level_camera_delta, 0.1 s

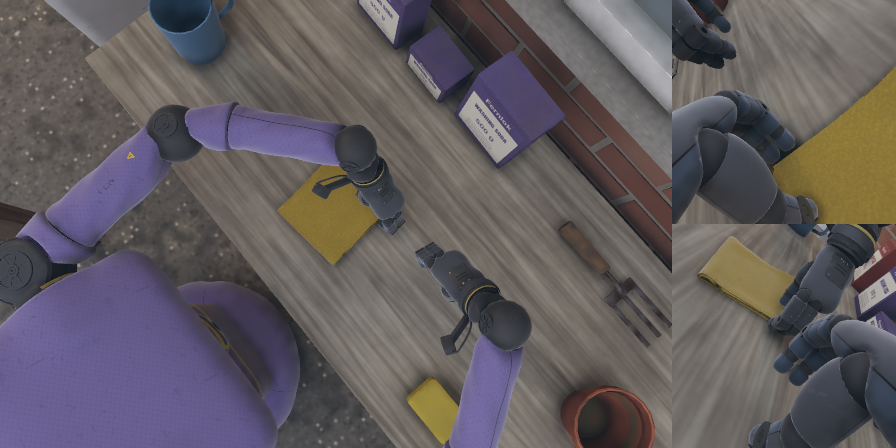R 170 972 39, 0 100 0, -49 0 87, 47, tips 17 9 105, 26 72 106, 7 72 106. L 65 1023 166, -9 99 8, -72 -12 69, 44, tips 17 -11 106, 26 -70 106, 7 -70 106. Camera 1041, -1 99 13, 100 1 0

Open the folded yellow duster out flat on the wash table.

R500500500500500500501t500500500i500500500m500500500 L500501500494500494501t500501500i500500500m500499500
